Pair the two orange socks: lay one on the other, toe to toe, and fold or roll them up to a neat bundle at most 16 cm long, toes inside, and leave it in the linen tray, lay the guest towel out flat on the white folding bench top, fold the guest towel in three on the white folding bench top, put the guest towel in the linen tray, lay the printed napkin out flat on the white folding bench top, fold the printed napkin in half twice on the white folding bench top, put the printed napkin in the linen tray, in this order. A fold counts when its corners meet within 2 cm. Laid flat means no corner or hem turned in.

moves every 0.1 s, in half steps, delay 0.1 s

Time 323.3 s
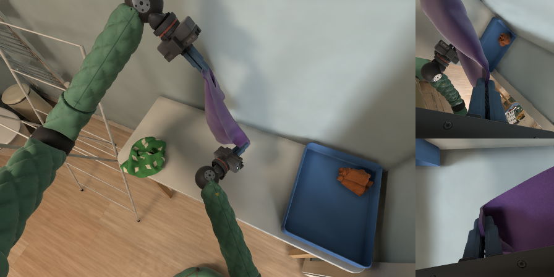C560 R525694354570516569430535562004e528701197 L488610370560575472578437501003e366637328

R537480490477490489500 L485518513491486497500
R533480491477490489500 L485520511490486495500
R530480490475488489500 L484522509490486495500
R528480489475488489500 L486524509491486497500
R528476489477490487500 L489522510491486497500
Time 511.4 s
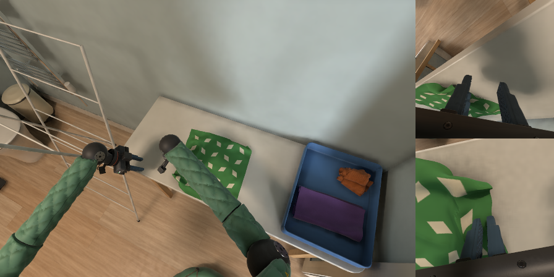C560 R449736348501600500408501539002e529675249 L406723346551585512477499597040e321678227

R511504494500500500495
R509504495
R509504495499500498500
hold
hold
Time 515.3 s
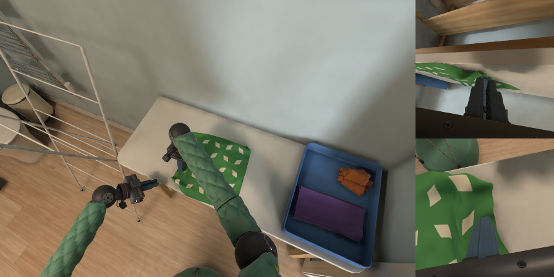C560 R448735343487593466408501538000e520673253 L423728325572556541450500587006e339686183

R491502478508500498500e504506492 L469512468504500494500
R488502477508500498500 L469512470504500494507
R488502477506500498500 L472514473503500495500
R486502475506500498500 L475514476503500495506
R485502473506500498500 L481516481504500494500
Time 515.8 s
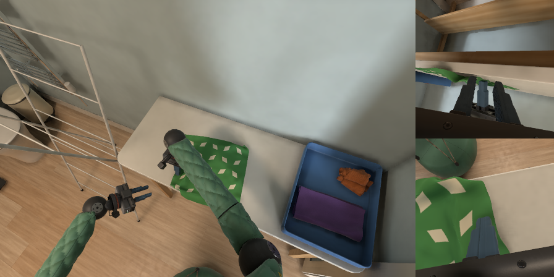C560 R445736338489595472408501538000e523676248 L414732318574551543450500586033e335681175

R484502470506500498500 L484518484504500492507
R483502468505500496500 L490518489502500493500
R486504469505500496500 L494518494503500495500
R491504478
L501502497
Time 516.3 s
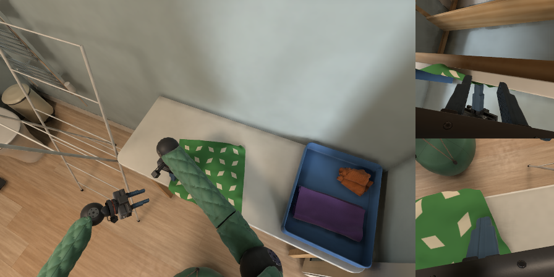C560 R441736331492597477408501538000e523680244 L411738315577546545450500586040e337681173

L501498497
hold
hold
hold
L502498499502502499500
L507496502501512497500
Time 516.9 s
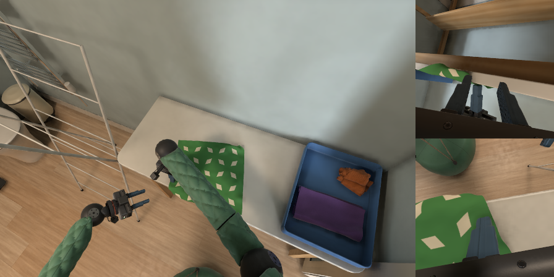C560 R440736331492597477408501538000e523680244 L411738315577545544450500587040e337681173

L513494506501522496500
L516492510501528496500
L516492511501530496500
L516492511501530497500
L518492511501530497500
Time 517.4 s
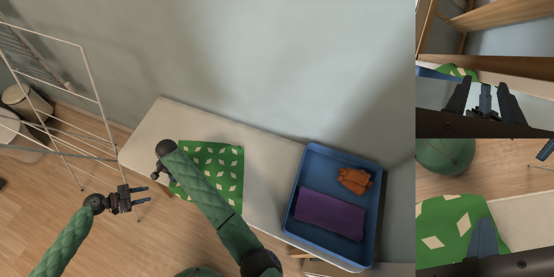C560 R440736331492597477408501538000e523680244 L415737318587542525472501596040e331682188

L517492507501530496500
L515488508501530496500
L515490508501530496500
L515490508501530496500
L515492508501530496500
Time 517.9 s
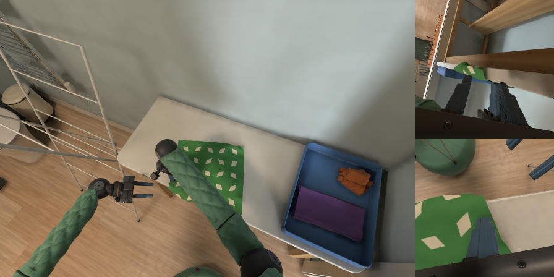C560 R440736331492597477408501538000e523680244 L419735321592538501499501600040e327683205

L513492508501528496500
L506494504501518497500
hold
hold
L501496497
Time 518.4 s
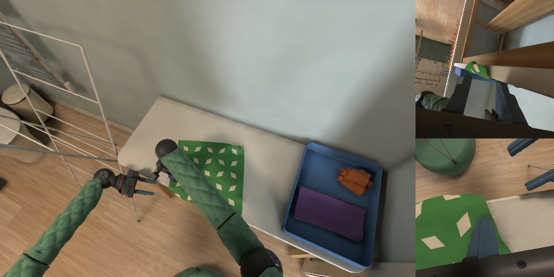C560 R440736331492597477408501538000e523680244 L420735322592536488512500599040e327683214

R500504494 L501498497
R499502490502498499500 L498504494
R497502484504494499500 L494512489499500498500
R496502482504492499500 L491514486501500496500
R494502481502494499500 L491514486501500496500
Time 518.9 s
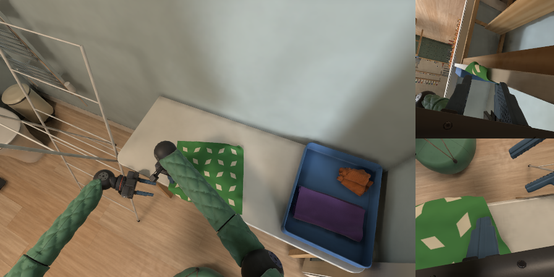C560 R439736329493597479406501535000e524681243 L419737321593535488512500599040e327683212

R494500481502494499500 L491512486499500496500
R493500479502492499500 L491512486499500496500
R493500479504492499500 L491514486
R494500483504494499500 L491512486501500497500
R498500488 L495506491
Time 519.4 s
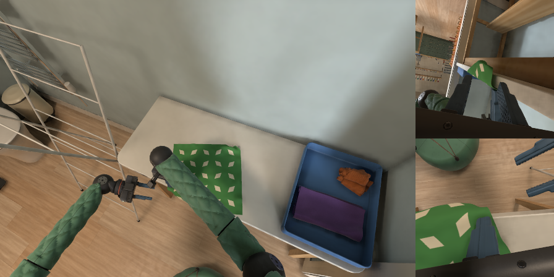C560 R437736325495598481404501530000e525682241 L417741318594532488512500599040e328684210

hold
L501498497
hold
hold
hold
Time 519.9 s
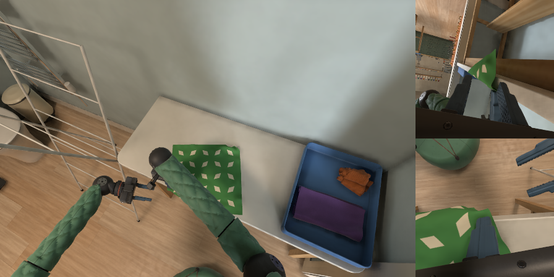C560 R437736324495598481404501529000e525682241 L416742317594532488512500599040e329684209

hold
hold
hold
hold
hold
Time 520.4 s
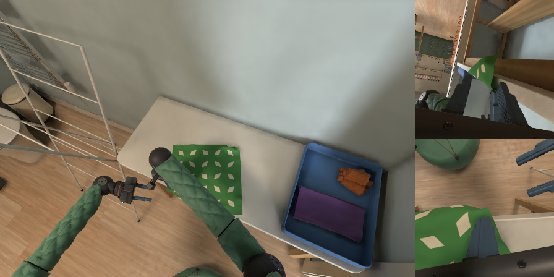C560 R437736324495598481404501529000e525682240 L416742317594532488512500599040e329684209

hold
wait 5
R503500503 L501488497499500504497
R508500510 L501478497501500508490
R509500514 L500474500502500512500
R509500516 L498474501502500512500
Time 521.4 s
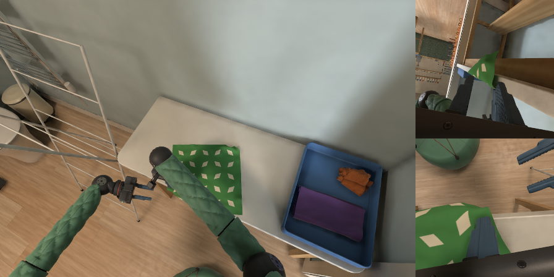C560 R438736326495598481404501529000e525681242 L416739317593536488512500599030e325682210

R512502517 L498472501501500510500
R513502519e497484522 L499472503501500510497
R513502519 L499474503502500512500
R514502518 L496474501502500512496
R514502517 L494472500502500512500
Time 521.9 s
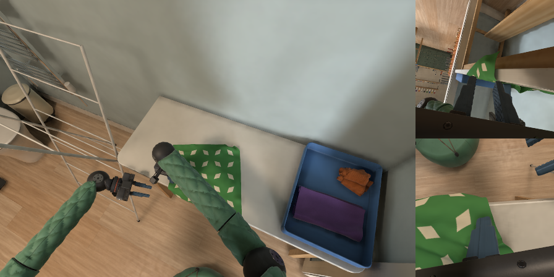C560 R440736331495598481404501529000e525679245 L416733318588545489512500599023e319677211

R514502518 L494470502503500510497
R514502518 L494472502503500510500
R517502520 L494476502502500512497
R517502520502504499500 L495476504503498516500
R515500520504508499500 L494476506504496518496
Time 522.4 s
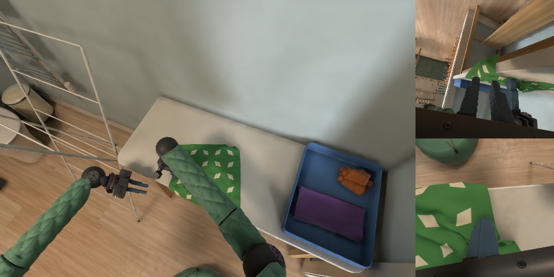C560 R443736337495598481404501529000e525677248 L414726319583555490512500599017e313672214

R515500520506508498500 L494474508504494520500
R516500522506508498500 L498472513506494519497
R516498522504510499500 L498474520506494519500
R516498524503510497500 L498474526504494520500
R514498525505510496500 L500474532505494522500
